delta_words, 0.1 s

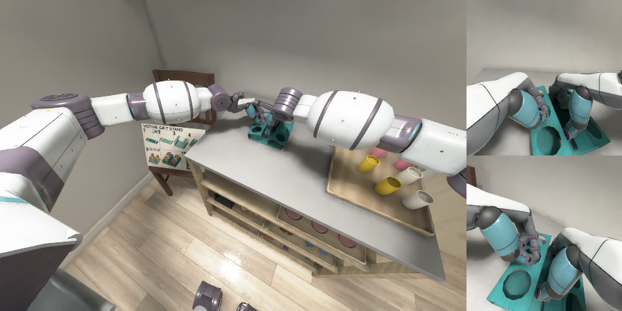R 176 513 571, -15 99 7, 45 0 89, 50, tips 18 10 153, 20 107 154, 9 54 92. L 138 494 587, 60 74 -30, -45 0 -89, 0, tips 21 -53 151, 25 -67 153, 9 -53 88. Base. Head 22 52. Camera 1376, 0 79 62, 100 0 0

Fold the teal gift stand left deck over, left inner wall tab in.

R left 3 down 9 away 1 tipaway 0 open 1t504499500i502500500m500500500 L right 4 down 7 near 2 tipaway 0t501498499i501504499m500500496 B500500500 E499500
